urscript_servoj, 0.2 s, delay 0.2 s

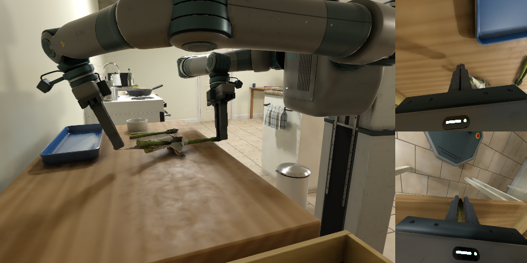R joints 85 31 -92 141 -105 72 -84, 378 -14 24, 2 35 -94, -26 91 33, 17. L joints 94 18 -99 57 113 -99 -130, 686 138 60, -35 -7 -93, 20 -98 0, 2. Torso joints 667. Base. Camera 539 742 235, -10 -96 -24, -99 11 -2
servoj([1.4791, 0.5369, -1.5984, 2.4582, -1.8286, 1.2609, -1.4628]) # right
rq_move(221) # right
servoj([1.6414, 0.3108, -1.7296, 0.9891, 1.9768, -1.7259, -2.2624]) # left
rq_move(252) # left
set_torso([0.667])
set_base([0.000, 0.000, 0.0000])

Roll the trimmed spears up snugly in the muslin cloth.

servoj([1.5434, 0.4083, -1.6384, 2.4600, -1.8093, 1.4047, -1.3502]) # right
rq_move(226) # right
servoj([1.6428, 0.3081, -1.7307, 0.9762, 1.9689, -1.7251, -2.2700]) # left
rq_move(251) # left
set_base([0.000, 0.000, -0.0001])
